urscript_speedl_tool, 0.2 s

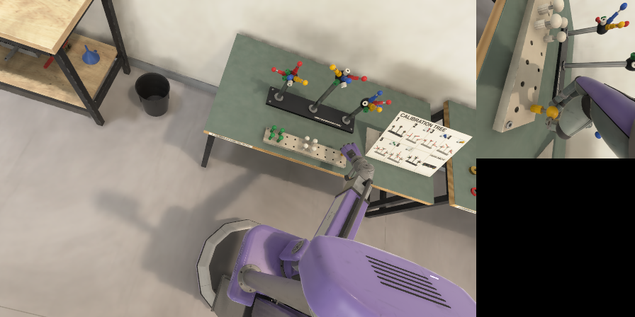R 831 1163 510, 54 74 39, -58 0 81, 17, tips 14 29 122, 23 62 123, 6 61 122, -9 29 71, -16 30 60. Base. Camera 1960, 19 92 34, 98 -20 0

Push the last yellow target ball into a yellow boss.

speedl(in_tool([-0.004, -0.001, -0.007, 0.00, 0.00, 0.00]), a=5)
rq_move(249)
set_thumb([0.000, 0.000, 0.000])
set_index([0.000, 0.000, 0.000])
set_middle([0.000, 0.000, 0.000])
set_ring([0.001, -0.001, -0.013])
set_little([0.000, 0.000, 0.000])
set_base([0.000, 0.000, 0.00])
